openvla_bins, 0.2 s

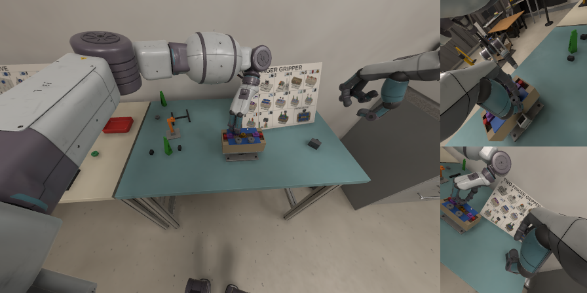R 382 -103 422, 0 63 78, -26 -75 61, 13, tips 24 34 133, 26 82 135, 9 54 93. L 71 -88 631, -1 65 76, 32 -72 62, 14, tips 31 -41 153, 34 -77 155, 8 -74 153. Base. Head 11 51. Camera 561, 0 -63 -77

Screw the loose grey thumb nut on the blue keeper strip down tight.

128 128 128 128 128 128 30 128 128 128 128 128 128 128 128 128 128 128 128 128 128 128 33 130 132 129 128 126 129 128 126 129 128 128 128 128 128
